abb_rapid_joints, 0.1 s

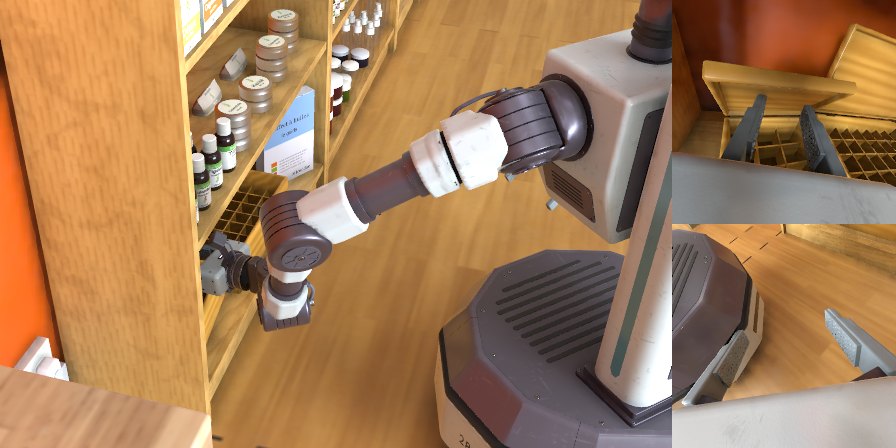R joints 58 61 -91 106 -35 23 -149, 378 -142 268, -9 81 -59, 99 14 4, 104. L joints 43 55 -118 70 67 -52 -90, 545 566 243, 83 54 -13, 54 -84 0, 44. Torso joints 169. Camera -778 1011 1356, 68 -41 -60, -50 -87 3
T_ROB_R: MoveAbsJ [57.6,61.1,-91.3,106.4,-34.9,23.1,-148.8], vmax, fine, tool0;
T_ROB_R: g_MoveTo 104.0;
T_ROB_L: MoveAbsJ [42.9,54.7,-118.0,69.8,67.0,-51.9,-90.0], vmax, fine, tool0;
T_ROB_L: g_MoveTo 44.1;
Set_torso [168.9];

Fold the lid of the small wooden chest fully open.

T_ROB_L: MoveAbsJ [43.4,56.5,-118.0,63.5,59.7,-41.1,-81.0], vmax, fine, tool0;
